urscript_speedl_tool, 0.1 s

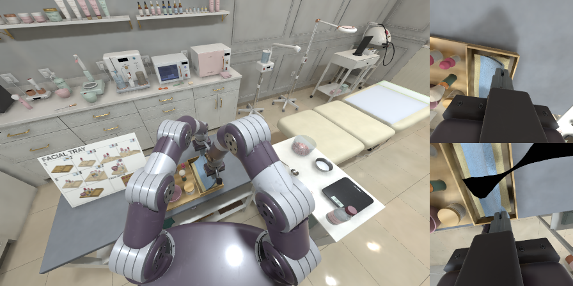R -6 697 385, -4 100 8, 91 0 41, 4. L -76 699 541, -3 100 6, 91 0 41, 4. Base. Head 0 48. Camera 803, 0 75 67, 100 0 0

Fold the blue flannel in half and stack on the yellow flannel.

speedl(in_tool([0.020, -0.008, -0.141, 0.00, 0.00, 0.00]), a=5) # right
rq_move(251) # right
speedl(in_tool([0.012, 0.001, -0.136, 0.00, 0.00, 0.00]), a=5) # left
rq_move(255) # left
set_base([0.000, 0.000, 0.00])
set_head([0.00, 0.00])
